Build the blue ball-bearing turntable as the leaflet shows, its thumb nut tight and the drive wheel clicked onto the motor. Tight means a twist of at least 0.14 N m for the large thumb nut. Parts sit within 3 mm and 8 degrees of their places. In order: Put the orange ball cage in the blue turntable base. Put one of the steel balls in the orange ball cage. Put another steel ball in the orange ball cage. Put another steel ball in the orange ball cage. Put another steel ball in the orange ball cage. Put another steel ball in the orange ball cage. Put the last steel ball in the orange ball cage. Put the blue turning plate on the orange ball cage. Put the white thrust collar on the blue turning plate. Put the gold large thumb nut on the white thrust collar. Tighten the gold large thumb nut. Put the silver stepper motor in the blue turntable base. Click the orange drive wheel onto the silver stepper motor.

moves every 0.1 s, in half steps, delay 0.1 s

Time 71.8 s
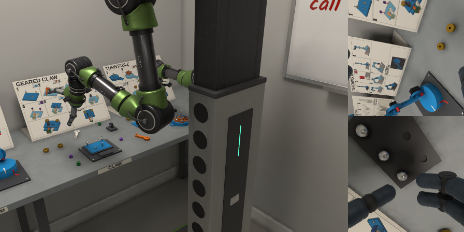C524 R472664664501600500511499401022t500480630i512519631m488519630e531601581 L380620545433556548545583467126t500575645i512426647m488426647e479603481

R496528508
R501520502
hold
hold
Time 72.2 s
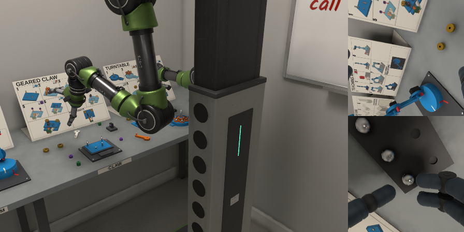C524 R471669666500600500513500401022t500480630i512519631m488519630e530600583 L380620545433556548545583467126t500575645i512426647m488426647e479603481

hold
hold
R501504497
R501508497
R501512497
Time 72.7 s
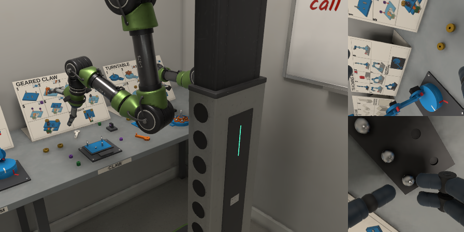C524 R472669666500600500513500401022t500480630i512519631m488519630e530600583 L380620545433556548545583467126t500575645i512426647m488426647e479603481

R501512497
R501512497
R501514497
R502514499
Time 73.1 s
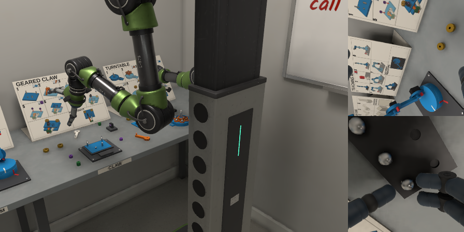C524 R472672665500600500513500401022t500480630i512519631m488519630e529600583 L380620545433556548545583467126t500575645i512426647m488426647e479603481

R502512499
R502510499
R501508497
R501506497
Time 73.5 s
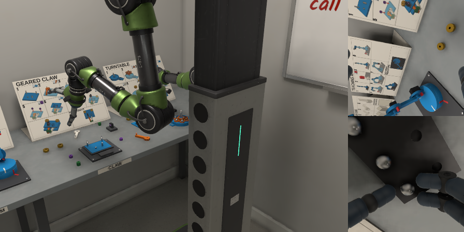C524 R472674665500600500513500401022t500480630i512519631m488519630e529600584 L380620545433556548545583467126t500575645i512426647m488426647e479603481

hold
R499502498
hold
R502498499t500499500
R502498499t500499500
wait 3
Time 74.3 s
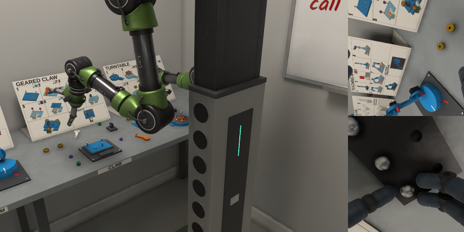C524 R472675665500600500513500401022t500480629i512519631m488519630e529600584 L380620545433556548545583467126t500575645i512426647m488426647e479603481

hold
Rt500502500i500497500m500498500
Rt500505500i500495500m500495500
Rt500505500i500495500
Rt500505500i500495500m500495500
Rt500505500i500495500m500495500
Rt500505500i500495500m500495500
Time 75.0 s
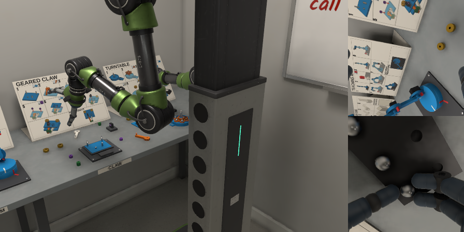C524 R472675665500600500513500401012t500485629i512514631m488514630e529600584 L380620545433556548545583467126t500575645i512426647m488426647e479603481

Rt500501500i500495500m500495500
Rt500499500i500495500m500501500
Rt500502499i500499499m500499499
Rt500505497i500499498m500498498
